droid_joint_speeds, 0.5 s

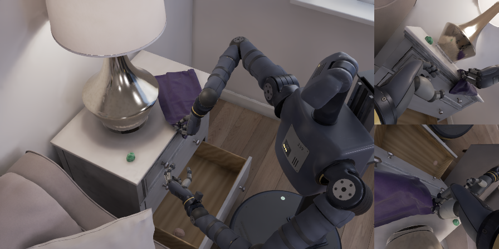R joints 6 82 -20 138 -130 74 108, 414 -380 772, 67 -54 -51, -14 59 -80, 0, tips 17 41 124, 26 51 126, 6 47 124, -10 43 56, -22 42 51. L joints 51 9 -97 69 37 26 103, 450 -217 704, -42 -91 -4, -91 42 -7, 44, tips 15 -17 124, 24 -77 125, 6 -76 125, -10 -41 66, -22 -39 60. Torso joints 532. Camera 692 661 2007, -19 -63 -75, -96 28 1

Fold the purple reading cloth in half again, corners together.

[0.04, 0.02, 0.06, -0.01, 0.17, 0.03, 0.05, 1.00, 0.000, 0.000, 0.000, 0.000, 0.000, 0.000, 0.000, 0.000, 0.000, 0.000, 0.000, 0.000, 0.000, 0.000, 0.000, -0.07, 0.06, 0.08, 0.15, 0.01, -0.11, -0.11, 0.54, 0.000, 0.000, 0.000, 0.000, 0.000, 0.000, 0.000, 0.000, 0.000, 0.000, 0.000, 0.000, 0.000, 0.000, 0.000, 0.000]
